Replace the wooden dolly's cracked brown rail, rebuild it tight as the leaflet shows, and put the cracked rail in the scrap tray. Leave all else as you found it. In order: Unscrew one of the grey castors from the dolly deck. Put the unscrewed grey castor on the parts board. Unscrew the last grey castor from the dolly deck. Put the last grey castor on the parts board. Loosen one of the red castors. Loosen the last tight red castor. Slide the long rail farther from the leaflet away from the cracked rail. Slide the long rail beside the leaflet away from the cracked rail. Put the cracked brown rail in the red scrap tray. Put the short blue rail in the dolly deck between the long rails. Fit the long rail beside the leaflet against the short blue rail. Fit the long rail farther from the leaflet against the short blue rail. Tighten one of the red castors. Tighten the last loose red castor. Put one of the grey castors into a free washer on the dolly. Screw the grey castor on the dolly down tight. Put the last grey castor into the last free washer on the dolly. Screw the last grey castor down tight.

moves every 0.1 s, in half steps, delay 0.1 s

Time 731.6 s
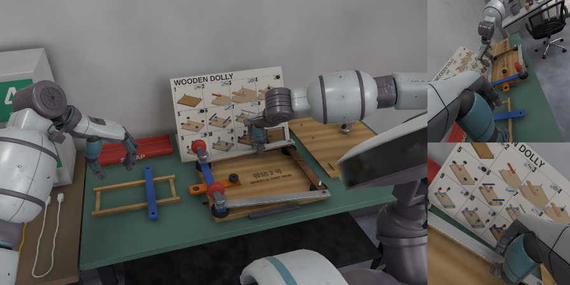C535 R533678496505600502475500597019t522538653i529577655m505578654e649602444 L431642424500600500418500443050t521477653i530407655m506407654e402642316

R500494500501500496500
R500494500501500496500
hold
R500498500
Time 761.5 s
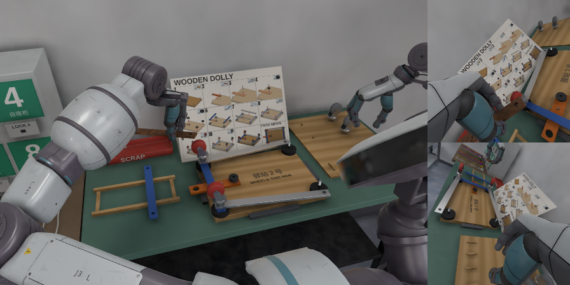C535 R622655494500600500404500527039t521528653i530587655m506587654e716613403 L464641466495600501477500403019t521463653i530424655m506423654e407620345

L442506532501476503500
L448508534501476503500
L451508537501476503500
L455512545501478503500e509496524
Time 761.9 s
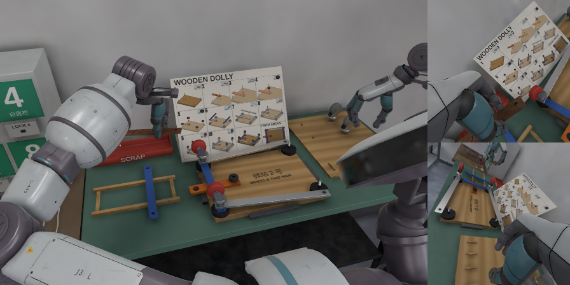C535 R622654494500600500404500527039t521528653i530587655m506587654e716613403 L453643472495600500492500400019t521463653i530424655m506423654e408621346

L461514551499482502500
L466514556499484502500
L469514559502484501500
L473518559501484503500
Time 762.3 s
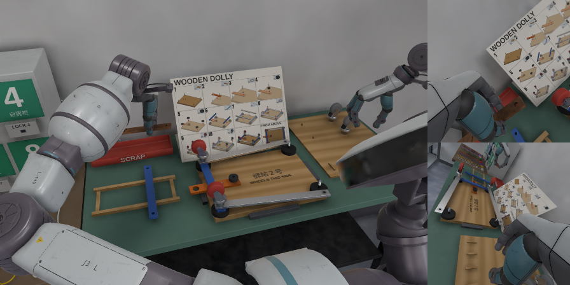C535 R622654494500600500404500527039t521528653i530587655m506587654e716613403 L444646484495600499508499400019t521463653i530424655m506423654e411621355

L477520560501486503500e522498544
L481522561501488503500
L483524560501490503500
L486526558501490503500
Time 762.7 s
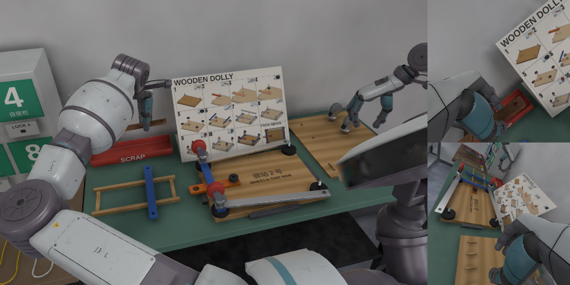C535 R622655494500600500404500527039t521528653i530587655m506587654e716613403 L439650496495600498517499402019t521463653i530424655m506423654e416621364

R500500500 L485528556501490503500t504473491m500511495
L485532556501492503500
L486540552502492501500e526508537
L488550545
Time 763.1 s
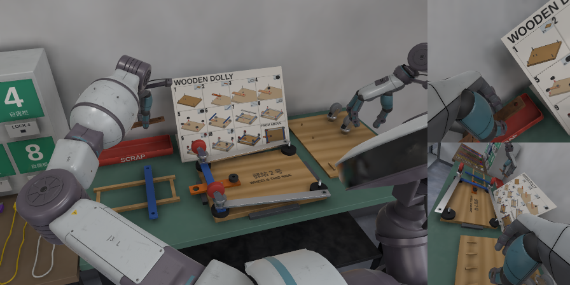C535 R622654494500600500404500527039t521528653i530587655m506587654e716613403 L436655506495600498523499403019t521463653i530424655m506423654e421623371

L492552533
L497538518
hold
L502500501
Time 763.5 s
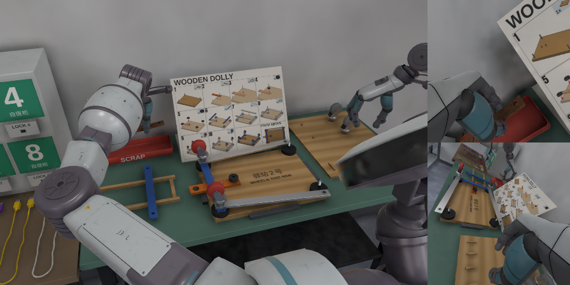C535 R622655494500600500404500527039t521528653i530587655m506587654e716613403 L434665513496600498525499403019t521463653i530424655m506423654e425626376

hold
hold
hold
hold
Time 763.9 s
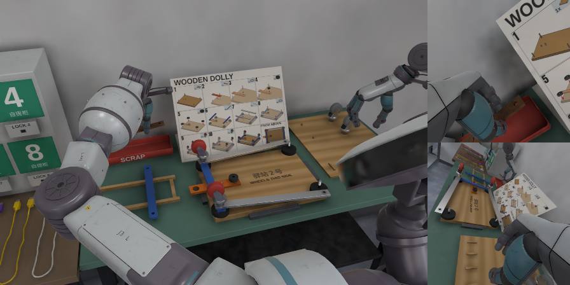C535 R622654494500600500404500527039t521528653i530587655m506587654e716613403 L434665513495600499525500403019t521463653i530424655m506423654e424626376

hold
hold
L499512502
L498524506501500498500
L500532508501500496500
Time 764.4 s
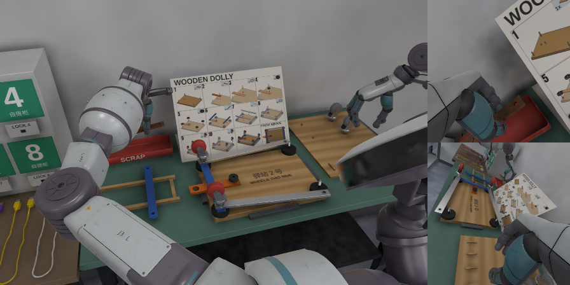C535 R622654494500600500404500527039t521528653i530587655m506587654e716613403 L434667513495600498525500403019t521463653i530424655m506423654e425627376

L500528508502500494500
L500528508502500494500
L498528506
L499524504503500499500e500506500
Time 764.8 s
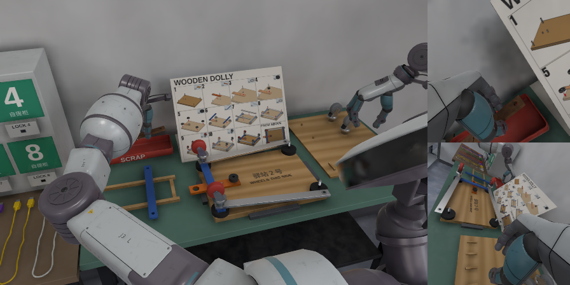C535 R622654494500600500404500527039t521528653i530587655m506587654e716613403 L434673515500600499525500403019t521463653i530424655m506423654e425630377

L499520502
L500518500
L502518501
L500518500
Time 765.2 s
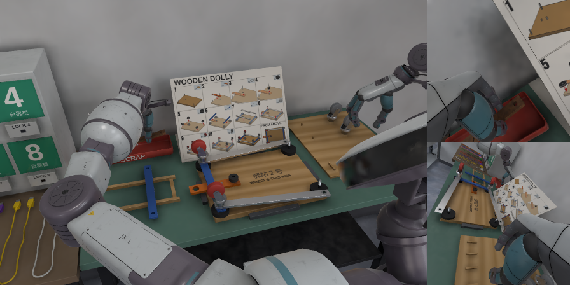C535 R622654494500600500404500527039t521528653i530587655m506587654e716613403 L433678516500600500525500403019t521463653i530424655m506423654e425632376

L500518500
L499518497
L499516497
L498516499
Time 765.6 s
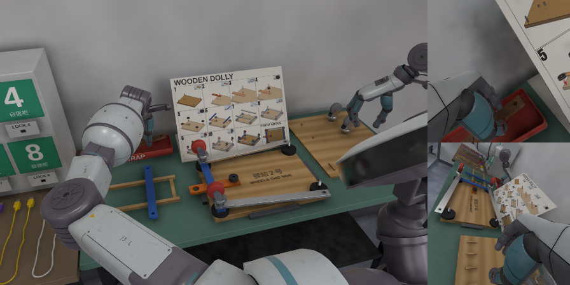C535 R622654494500600500404500527039t521528653i530587655m506587654e716613403 L433681516500600500525500403019t521463653i530424655m506423654e425634376

L500518500
L500518500
L501518498
hold
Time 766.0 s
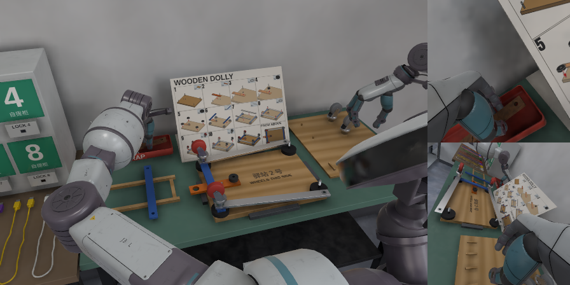C535 R622654494500600500404500527039t521528653i530587655m506587654e716613403 L433685515500600500525500403019t522463653i530424655m506423654e425636376

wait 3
Lt502473490i500516494m500510496
hold
L500500500t501486496i500508497m500505498
Lt500500501i499500500m501500500
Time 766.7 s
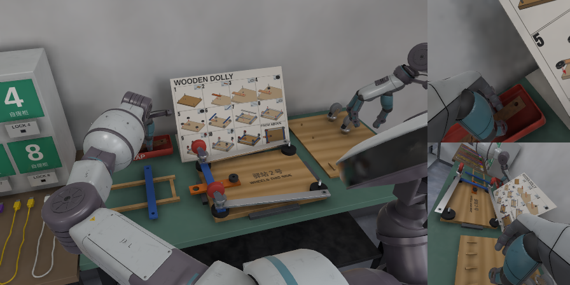C535 R622654494500600500404500527039t521528653i530587655m506587654e716613403 L433686515500600500525500403019t521463653i530424655m505424654e425636376

Lt500501500i500499500
Lm500499500
Lt500500499i500499500m500499500
Li500499500m500498500
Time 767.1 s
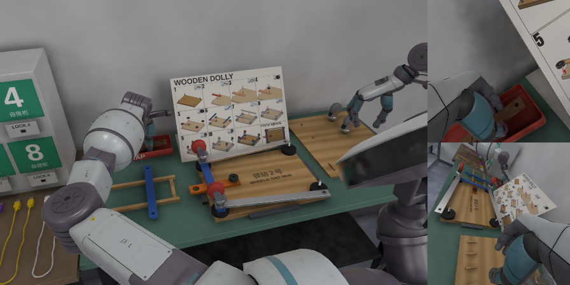C535 R622654494500600500404500527039t521528653i530587655m506587654e716613403 L433686515500600500525500403023t521466653i530422655m506422654e425636376

Lt500504500i500495500m500495500
Lt500504500i500494500m500495500
Lt500503500m500496500
hold
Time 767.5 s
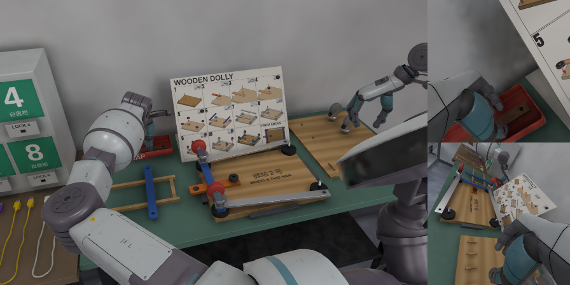C535 R622654494500600500404500527039t521528653i530587655m506587654e716613403 L433686515500600500525500403031t521468653i530417655m506417654e425636376

hold
Lm500499500
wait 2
L500492500
L499478502
L499466502
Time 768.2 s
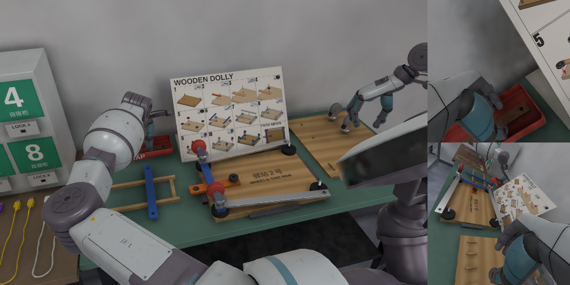C535 R622654494500600500404500527039t521528653i530587655m506587654e716613403 L433685515500600500525500403033t521469653i530416655m506416654e425636376

L500462500e499478504
L500464500
L500462500
L502470501
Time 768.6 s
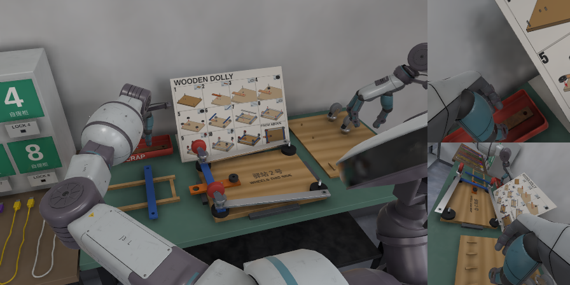C535 R622654494500600500404500527039t521528653i530587655m506587654e716613403 L433677516500600501525501403033t521469653i530416655m506416654e425632376

hold
hold
hold
hold
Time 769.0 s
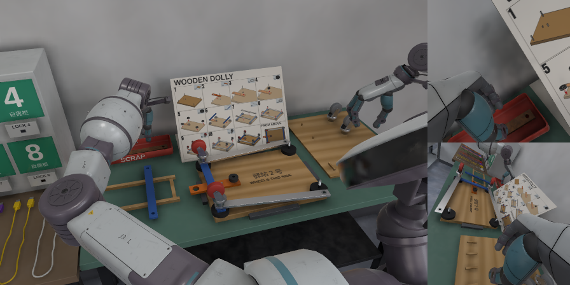C535 R622654494500600500404500527039t521528653i530587655m506587654e716613403 L433675516500600500525500403033t521469653i530416655m506416654e425631376

L501478490500510500500t500504500i500496499m500496500
L503458478500520500500t500506500i500494499m500494500
L503454463500528500500i500495500
L504472455498534499500
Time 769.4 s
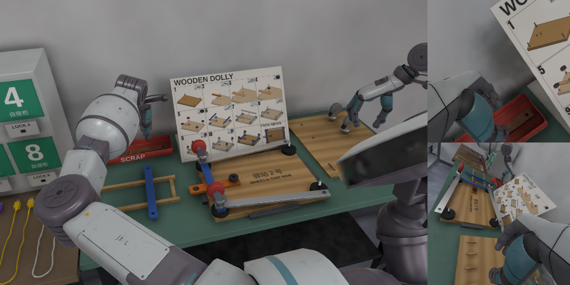C535 R622654494500600500404500527039t521528653i530587655m506587654e716613403 L434669513499600501516501401041t521473653i530411654m506411654e424630375

L505484451499538497500e471498459
L505492451499538497500
L505494451499538497500
L509494452501538498500
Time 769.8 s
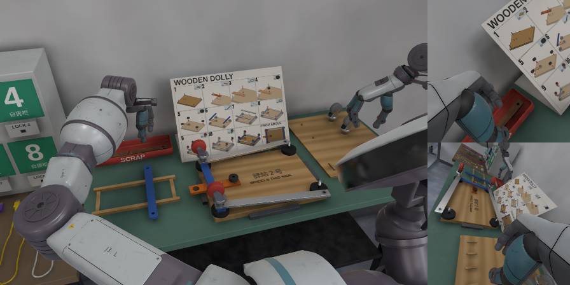C535 R622654494500600500404500527039t521528653i530587655m506587654e716614403 L435666502500600500487500401044t521474653i530410655m506410654e417630365

L505498449498538499500
L507502450498538499500
L507502450499538497500
L509500450499540497500e489502474
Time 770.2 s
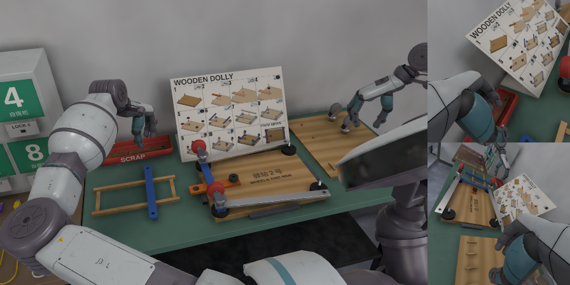C535 R622654494500600500404500527039t521528653i530587655m506587654e716614403 L437666492499600501461501408044t521474653i530410655m506410654e413633358

L507500450498538499500
L509498452498538499500
L509506452496538499500
L508504454499538497500
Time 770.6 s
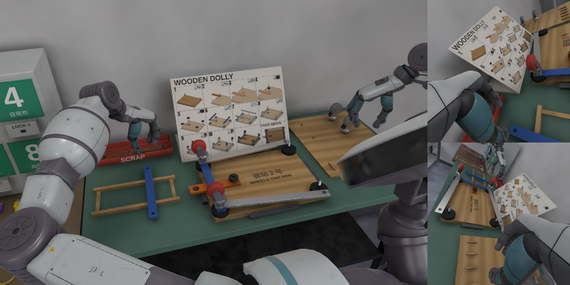C535 R622654494500600500404500527039t521528653i530587655m506587654e716613403 L438665483499600501441500420044t521474653i530410655m506410654e412633355

L509506452498538499500
L508504448498540499500
L510504447496540499500
L510508449496538499500e493502487
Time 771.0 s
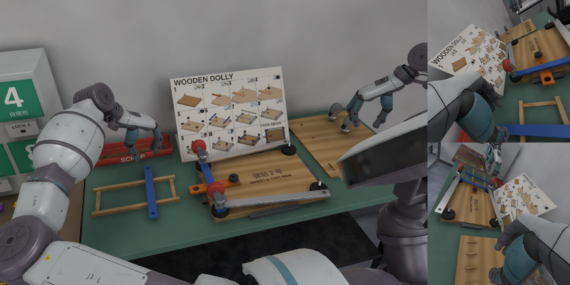C535 R622654494500600500404500527039t521528653i530587655m506587654e716613403 L440666471500600501419500442044t521474653i530410655m506410654e410635350

L509510450498538499500
L507514450498538499500
L510522447498538499500
L510536449496534499500
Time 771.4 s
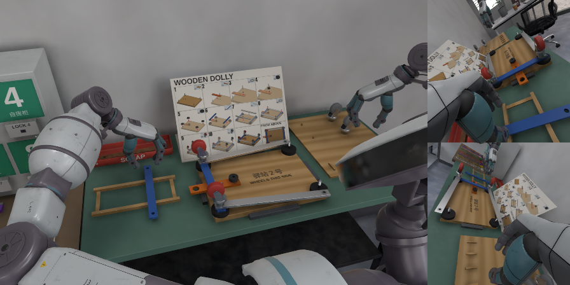C535 R622654494500600500404500527039t521528653i530587655m506587654e716613403 L442669461500600501406500465044t521474653i530410655m506410654e409637347

L507550463496526499500
L503558478498514499500e499514491
L501542490498506499500
hold
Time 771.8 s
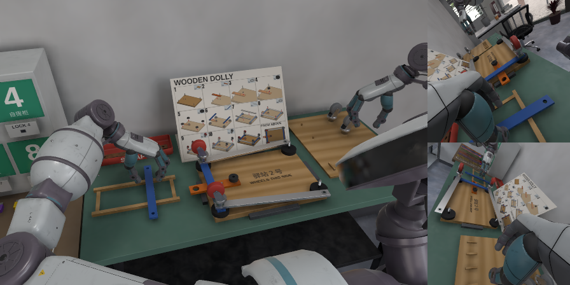C535 R622654494500600500404500527039t521528653i530587655m506587654e716613403 L443679456500600500403500477044t521474653i530410655m506410654e408640344

hold
hold
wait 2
L499512502t500499500i500501500
L501522503t501495500i500503500m500501500
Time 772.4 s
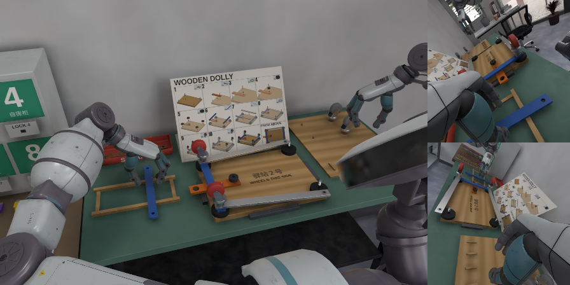C535 R622654494500600500404500527039t521528653i530587655m506587654e716613403 L443679456500600500403500477044t521474653i530410655m506410654e408640345

L501528503t500499500i500502500
L502526501t500498500i500502500
L502526501t500501500i500499500m500501500
L502524501
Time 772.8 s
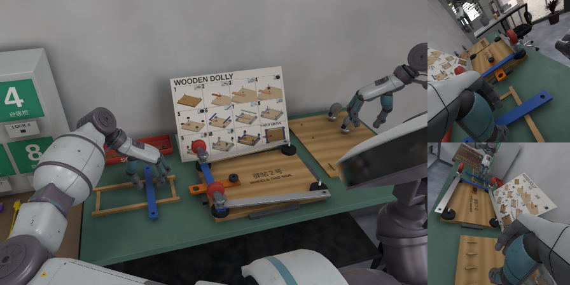C535 R622654494500600500404500527039t521528653i530587655m506587654e716613403 L443684456500600500403500477040t521472653i530412655m506411654e409642345

L499522502i500499500
L499522502
hold
L500506500
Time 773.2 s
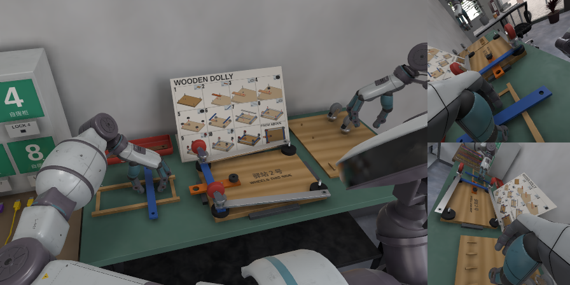C535 R622654494500600500404500527039t521528653i530587655m506587654e716613403 L443689456500600500403500477041t521472653i530411655m506411654e409644345

hold
hold
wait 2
L500498500
hold
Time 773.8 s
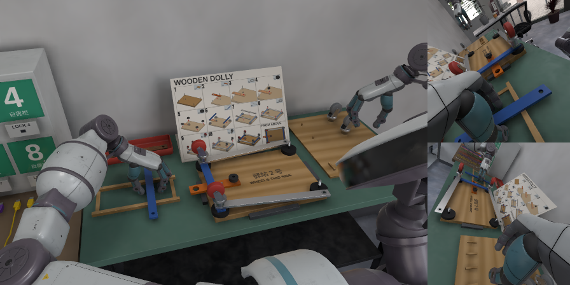C535 R622654494500600500404500527039t521528653i530587655m506587654e716613403 L443689456500600500403500477041t521472653i530411655m506411654e409644345

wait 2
Lt500499501i500502500m500501501
Lt500496500i500506500m500504500
Lm500505500
Lt500495500i500506500m500505500
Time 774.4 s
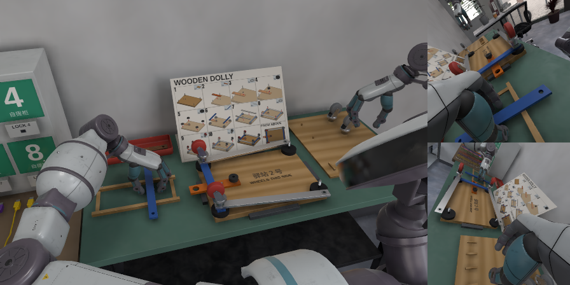C535 R622654494500600500404500527039t521528653i530587655m506587654e716613403 L443689456500600500403500477036t521471653i530415655m506413654e409644345

Lt500496500i500506500m500505500
Lt500496500i500506500m500505500
Lt500496500i500506500m500505500
Lt500496500i500506500m500505500
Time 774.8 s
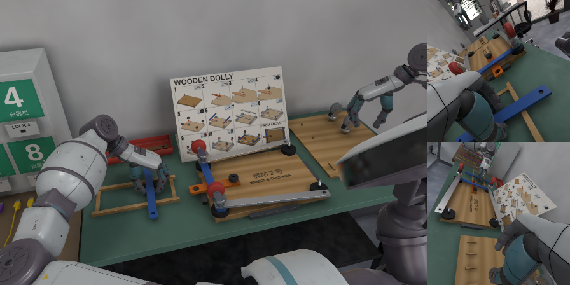C535 R622654494500600500404500527039t521528653i530587655m506587654e716613403 L443689456500600500403500477025t522466653i530422655m506420654e409644345

Lt500501500i500501500m500505500
Lm500505500
Lt500493498i500506498m500501499
Lt501481495i500513496m500503498
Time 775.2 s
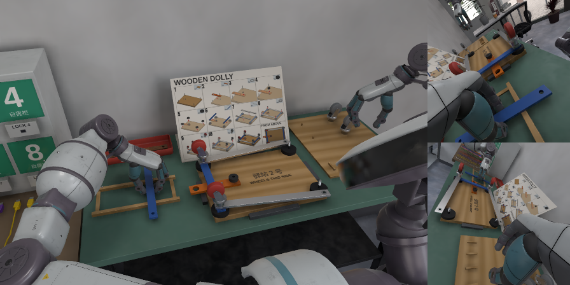C535 R622654494500600500404500527039t521528653i530587655m506587654e716613403 L443689456500600500403500477023t521467654i530423655m506424655e409644345

Lt503471492i500519494m500506497
Lt503470491i500520493m500508497
hold
Lm501509496
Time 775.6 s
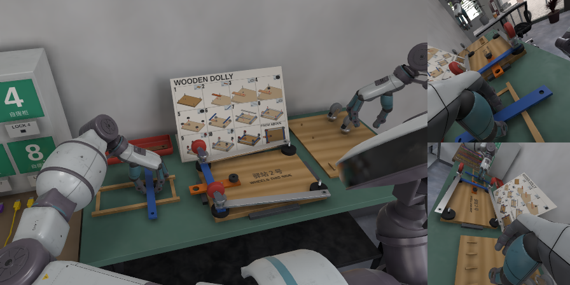C535 R622654494500600500404500527039t521528653i530587655m506587654e716613403 L443689456500600500403500477019t521464653i531425655m505424654e409644345

hold
hold
L498496499
L498492499
L498486499
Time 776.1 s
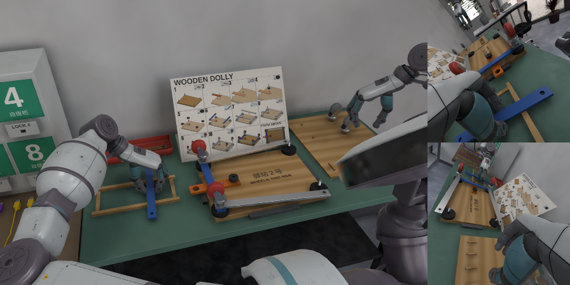C535 R622654494500600500404500527039t521528653i530587655m506587654e716613403 L443688456500600500403500477019t521464653i531425655m506424654e409644345

L500482500
L500476500
L500470500e497484503
L500464500
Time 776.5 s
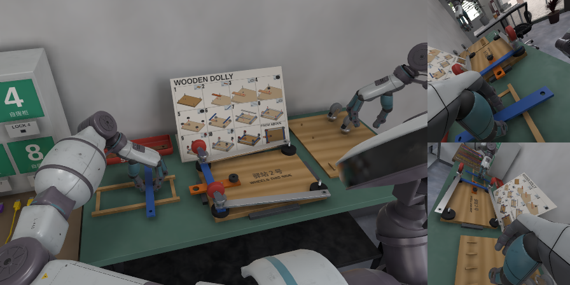C535 R622654494500600500404500527039t521528653i530587655m506587654e716613403 L443685456500600500403500477019t521464653i531425655m506424654e409642345

L500462500
L502474501
hold
L500500500t504472490i498520492
